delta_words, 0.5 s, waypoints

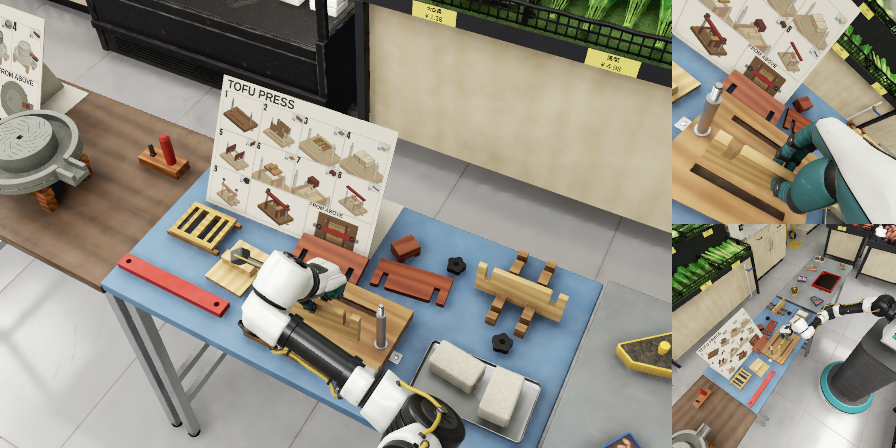R -86 1091 738, -3 100 -5, 51 6 86, 7, tips 14 36 124, 24 57 125, 6 59 125, -10 42 56, -22 42 50. Base. Camera 1228, -3 76 65, 100 4 0

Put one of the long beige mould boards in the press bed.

R right 47 down 23 away 89 tipnear 9 cw 4 tipleft 7 close 7t503519493i498490496m500491496r500500500l500500500 B500500500
